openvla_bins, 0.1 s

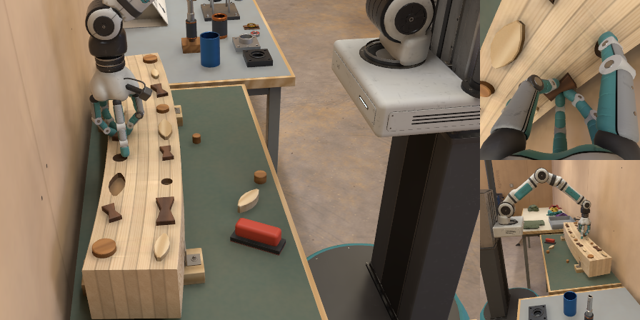R -266 -69 1295, 0 83 56, -100 -1 3, 13, tips 0 -15 146, 91 -30 145, 8 12 146, -8 12 146, -89 -29 145. Base. Camera 826, 0 -83 -56

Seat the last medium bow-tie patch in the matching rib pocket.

128 128 128 128 128 128 23 128 127 128 128 128 128 128 128 128 128 129 128 128 128 128 128 128 128
